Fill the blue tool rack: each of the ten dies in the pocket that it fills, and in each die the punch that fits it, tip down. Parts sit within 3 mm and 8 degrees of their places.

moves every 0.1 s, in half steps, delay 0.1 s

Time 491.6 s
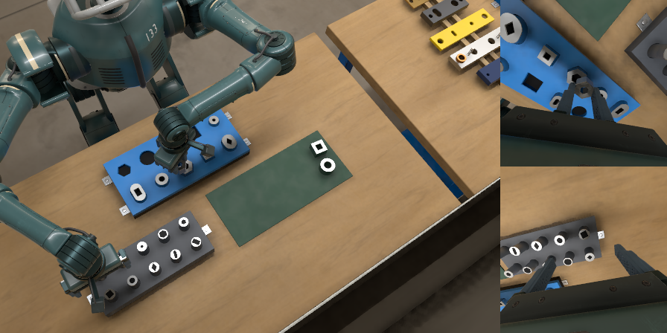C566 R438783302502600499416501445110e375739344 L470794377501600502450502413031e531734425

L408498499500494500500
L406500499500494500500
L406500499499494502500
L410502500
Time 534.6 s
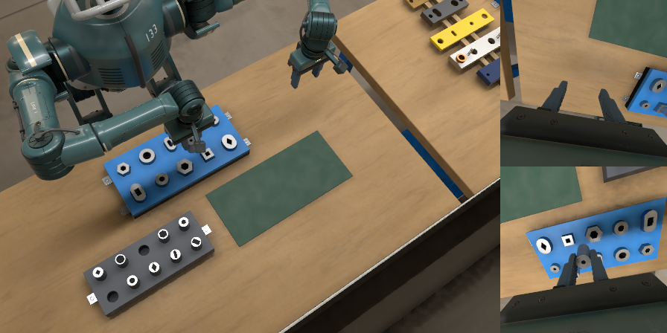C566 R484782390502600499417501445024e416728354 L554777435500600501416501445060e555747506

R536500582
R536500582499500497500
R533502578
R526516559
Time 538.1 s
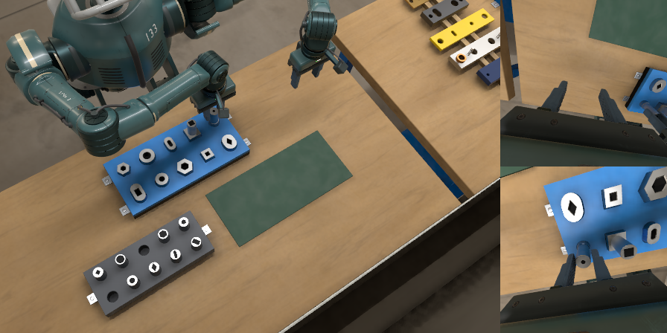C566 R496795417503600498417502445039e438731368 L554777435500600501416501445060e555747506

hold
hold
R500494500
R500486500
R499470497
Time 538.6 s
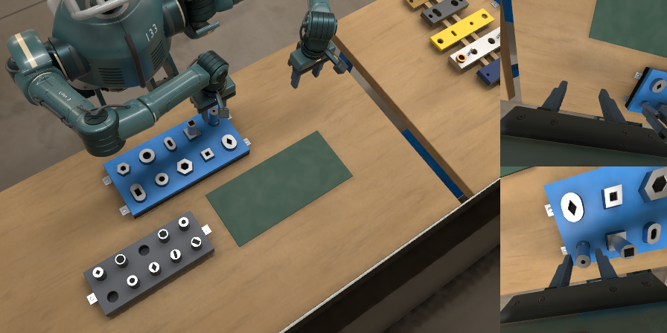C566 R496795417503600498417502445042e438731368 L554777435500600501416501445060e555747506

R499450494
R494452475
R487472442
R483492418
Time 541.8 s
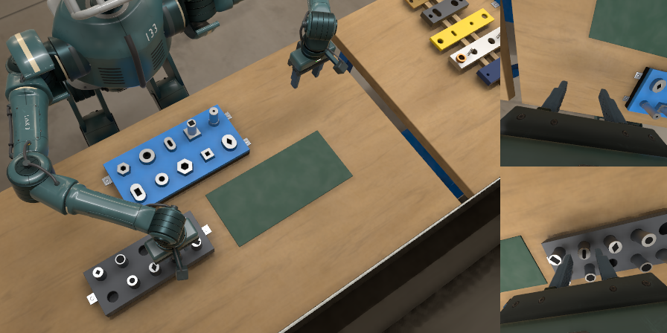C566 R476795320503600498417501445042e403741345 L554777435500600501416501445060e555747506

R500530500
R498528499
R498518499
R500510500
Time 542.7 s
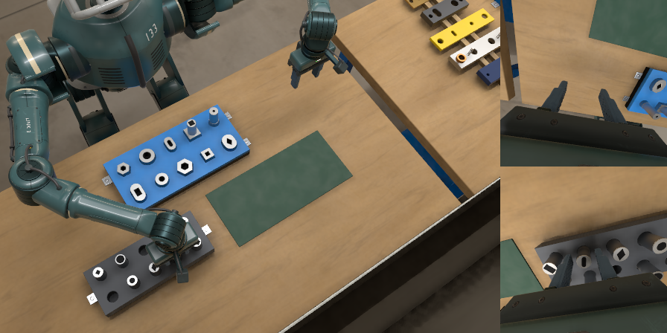C566 R476801320503600499417501445042e403744345 L554777435500600501416501445060e555747506

R500500500500500500463
hold
hold
hold
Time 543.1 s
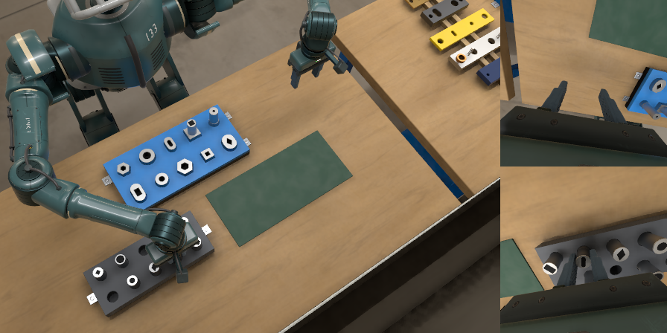C566 R476801320503600499417502445024e403744345 L554777435500600501416501445060e555747506

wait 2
R500490500
R500478500
R500454500
R501436503
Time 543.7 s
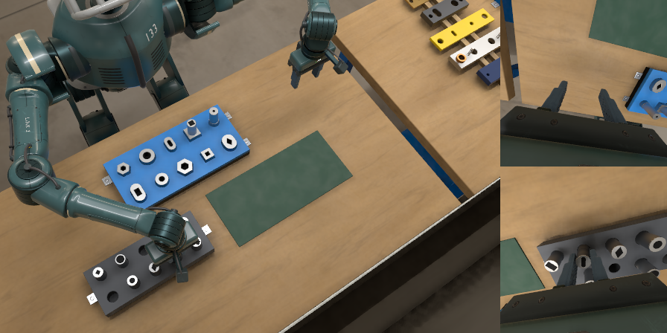C566 R476798320503600499417502445024e403743345 L554777435500600501416501445060e555747506

R499422513
R495424530
R492450557500496500500
R491482582500492500500
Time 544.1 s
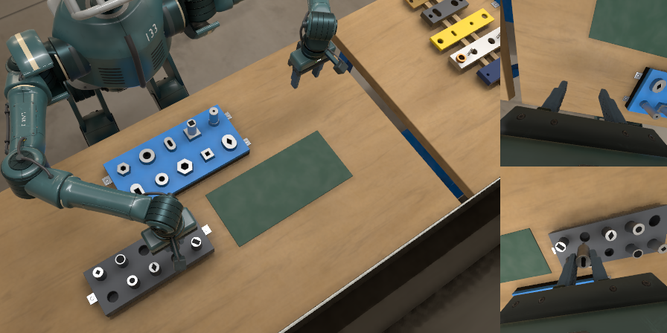C566 R475783324503600498417502445024e402737346 L554777435500600501416501445060e555747506

R489498592502490501500
R489498595502490501500e478486500
R490500593502492501500
R489502595500492500500
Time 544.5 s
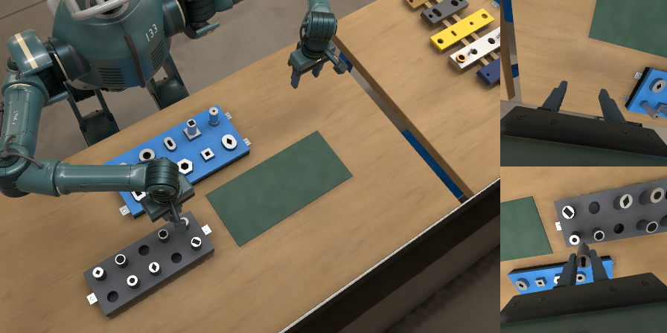C566 R473782346503600499421501438024e396733346 L554777435500600501416501445060e555747506

R490500593500490500500
R489500595502490501500
R489500595502490501500
R489498592500490500500e510484506
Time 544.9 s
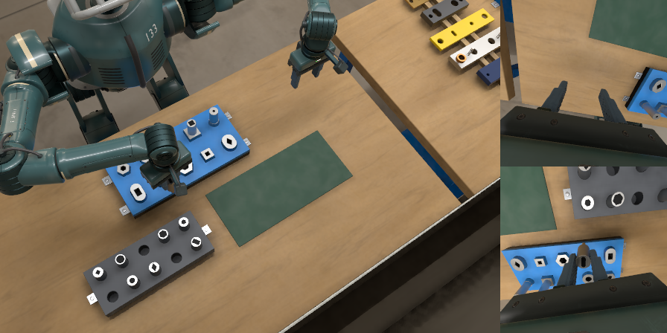C566 R471783364503600499425501434024e396732346 L554777435500600501416501445060e555747506

R489496592501490498500
R489498595502490501500
R489500595502490501500
R489502592500492500500e533482516
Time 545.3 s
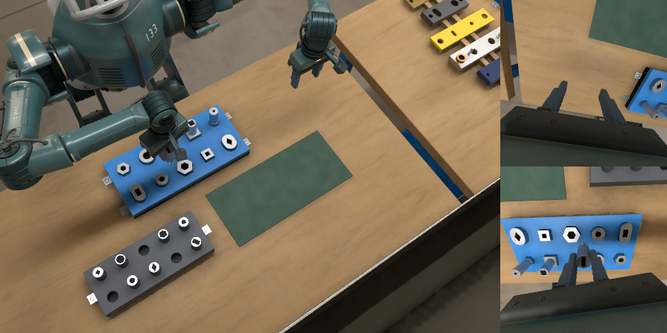C566 R469782384503600499430501428024e399729348 L554777435500600501416501445060e555747506

R490518572500494500500
R494532551
R497534527
R499526509
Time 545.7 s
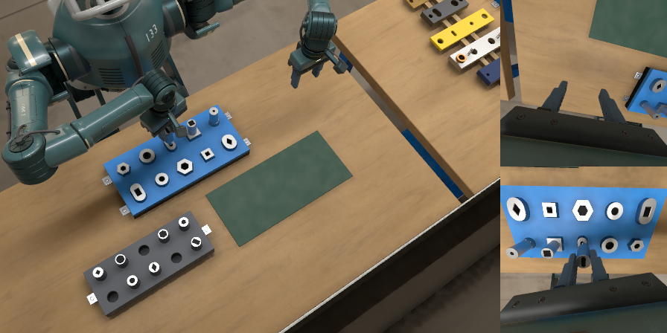C566 R467787398503600499433501426024e406727350 L554777435500600501416501445060e555747506

R500512500
hold
hold
R500500500
R502502501
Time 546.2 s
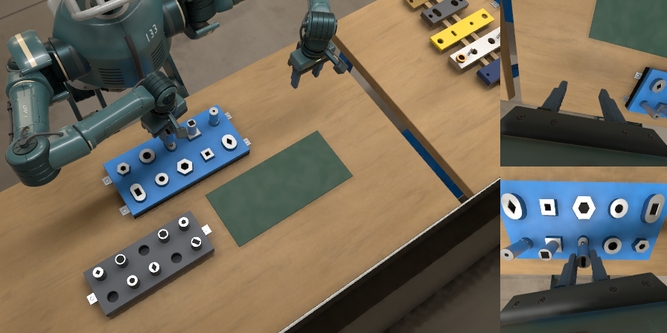C566 R467789398503600499433501426024e407729350 L554777435500600501416501445060e555747506

R501502503
R501502503
R500504500
R500506500
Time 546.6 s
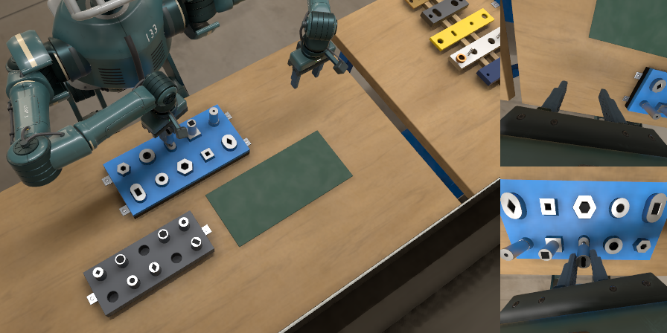C566 R467790398503600499433501426024e408729350 L554777435500600501416501445060e555747506

R500504500
R500502500
R500504500
R500506500
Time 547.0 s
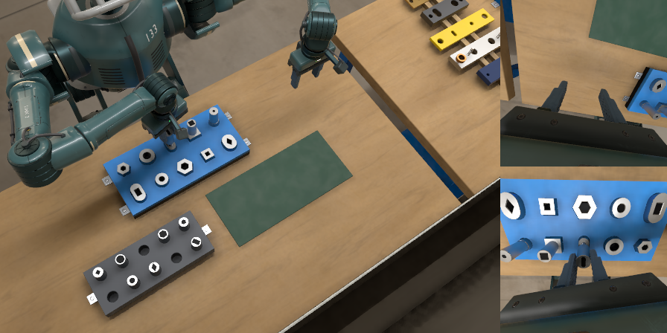C566 R467791398503600499433501426024e408730350 L554777435500600501416501445060e555747506

R500506500
R500506500
R500506500
R500506500
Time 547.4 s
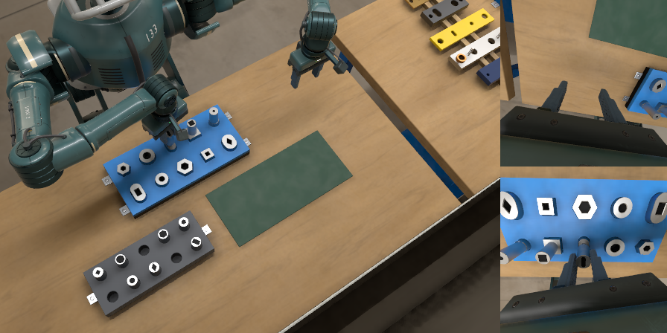C566 R467793398503600499433501426024e408731350 L554777435500600501416501445060e555747506

R500506500
R500506500
R500506500
R500504500
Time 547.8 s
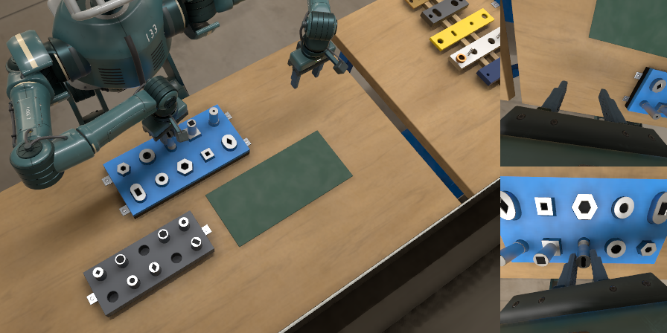C566 R467794398503600499433501426024e408731349 L554777435500600501416501445060e555747506

R500502500
hold
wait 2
R500500500500500500518
hold
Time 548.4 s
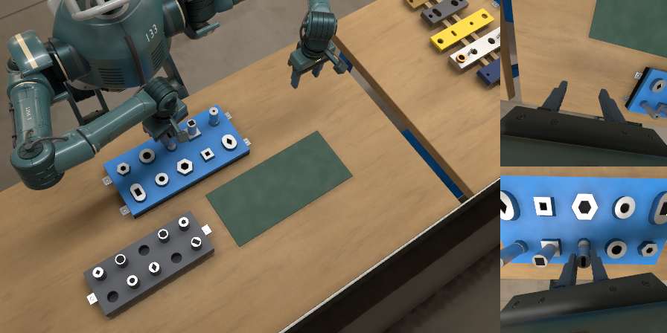C566 R467795398503600499433501426024e408732349 L554777435500600501416501445060e555747506

hold
hold
hold
hold
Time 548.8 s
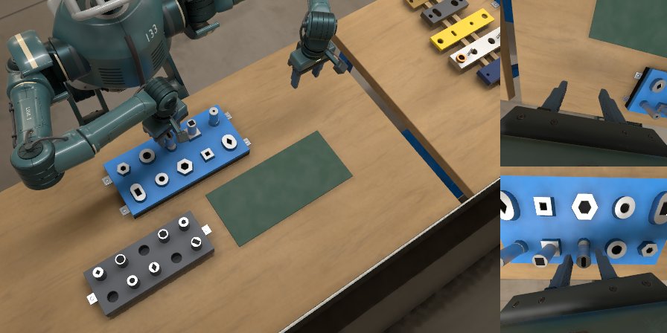C566 R467795398503600499433501426042e408732349 L554777435500600501416501445060e555747506

R500494500e499490502
R500486500
R499470497
R498452489
R492454469500502500500
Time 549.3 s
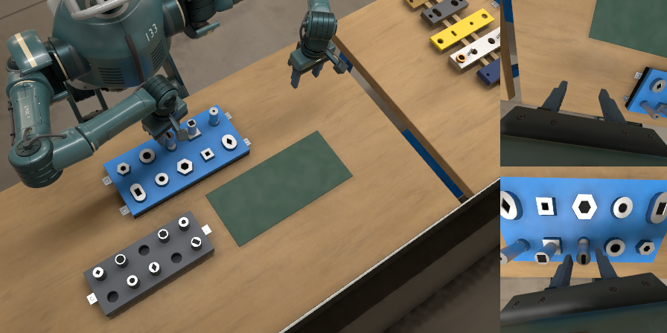C566 R467792398503600499433501426042e408730350 L554777435500600501416501445060e555747506

R484476440
R476494418500506500500
R474500410500508500500
R473502412500508500500e434514489
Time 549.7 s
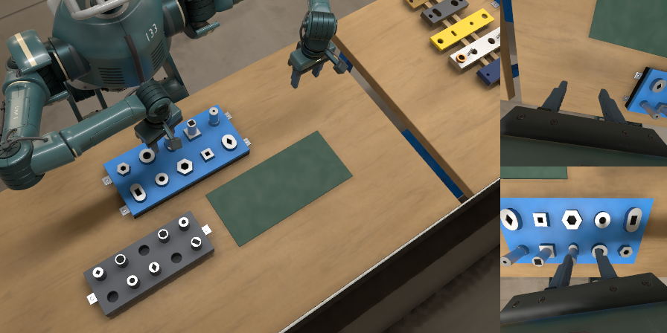C566 R464786387503600499431502427042e398730347 L554777435500600501416501445060e555747506

R473502412500508500500
R474500410500510500500
R475500408499510502500
R475502408499508502500
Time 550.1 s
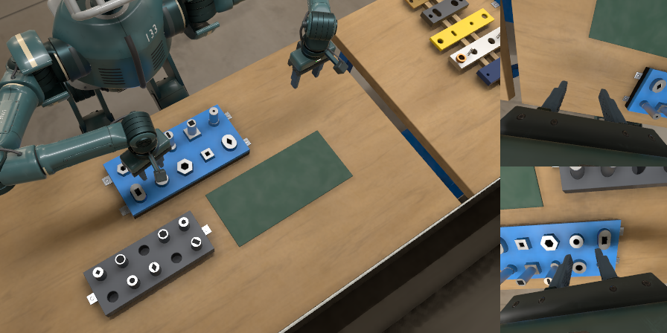C566 R458786368503600500427502432042e384733345 L554777435500600501416501445060e555747506

R475500408498508499500
R474500410498510499500
R473500412500510500500e471504501
R473500412499510502500
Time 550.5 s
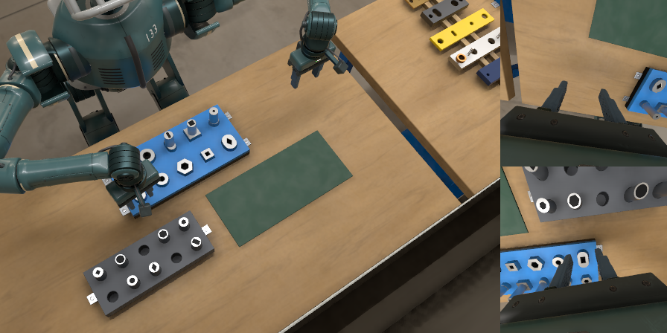C566 R453786349503600499422502437042e376737345 L554777435500600501416501445060e555747506

R473500412497510501500
R472502413500508500500
R475500413500508500500
R479510425500506500500
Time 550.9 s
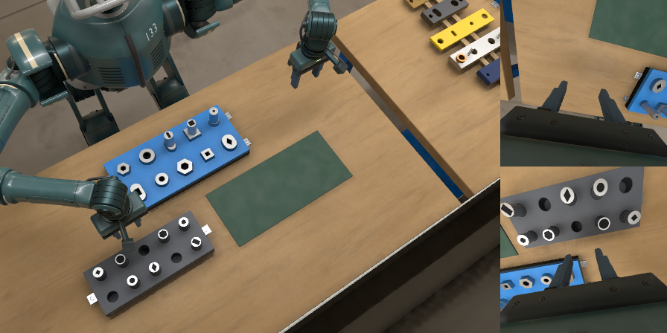C566 R447786330503600499418502442042e372738345 L554777435500600501416501445060e555746506

R486530444
R491540466497502501500
R495534485
R499520497
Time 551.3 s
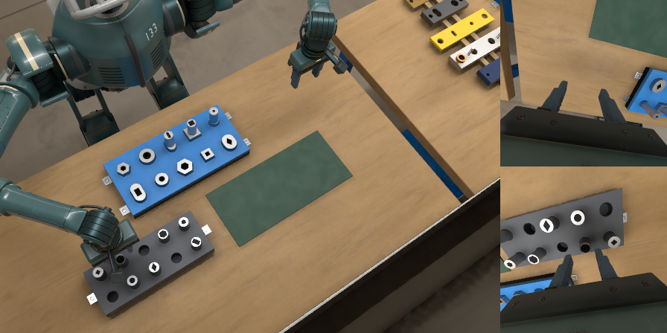C566 R444791317503600499417502445042e372741344 L554777435500600501416501445060e555746506

hold
R500502500
hold
hold
R498506499
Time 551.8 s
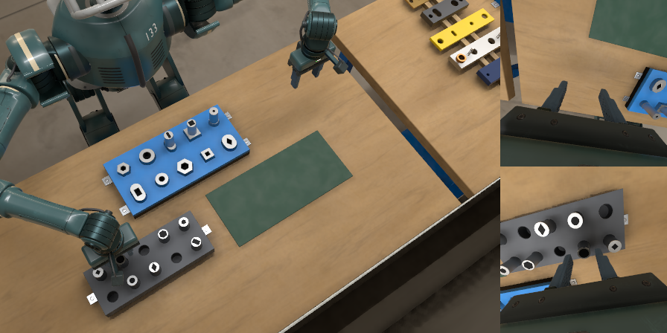C566 R443794317503600499416501445042e372742344 L554777435500600501416501445060e555746506

R499514497
R499524497
R501530498
R500528500
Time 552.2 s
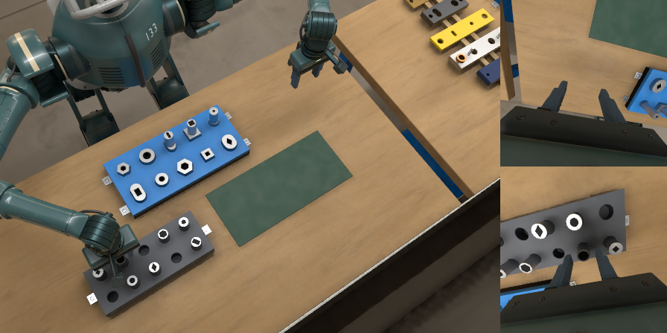C566 R443796316503600499416501445042e372743344 L554777435500600501416501445060e555746506

R500520500
R500510500
hold
hold
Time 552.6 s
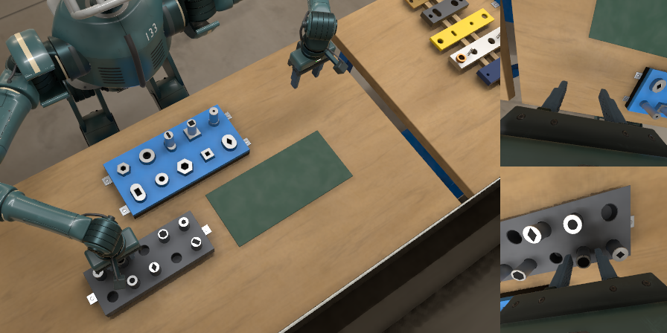C566 R443801316503600499416501445042e372745344 L554777435500600501416501445060e555746506

hold
R500500500501500498460
R500500500501500498460
R500500500500500500460
R500500500500500500468
